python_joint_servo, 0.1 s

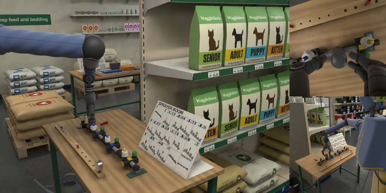R joints 68 79 -88 110 -72 -11 91, 560 -586 971, 0 0 -100, 88 47 0, 63, tips 0 -43 176, 15 42 178, -15 43 178. Torso joints 912. Base. Camera -946 -1317 1584, 93 23 -28, 24 -97 -1
arm.servo_j([1.186, 1.380, -1.539, 1.915, -1.265, -0.186, 1.586])
arm.gripper.move(0.063)
arm.move_thumb(0.000, -0.043, 0.176)
arm.move_index(0.015, 0.042, 0.178)
arm.move_middle(-0.015, 0.043, 0.178)
torso.move(0.912)
base.move(0.000, 0.000, 0.000)

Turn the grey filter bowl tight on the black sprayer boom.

arm.servo_j([1.182, 1.378, -1.533, 1.911, -1.268, -0.184, 1.166])
arm.gripper.move(0.064)
arm.move_thumb(0.000, -0.044, 0.176)
arm.move_index(0.015, 0.043, 0.178)
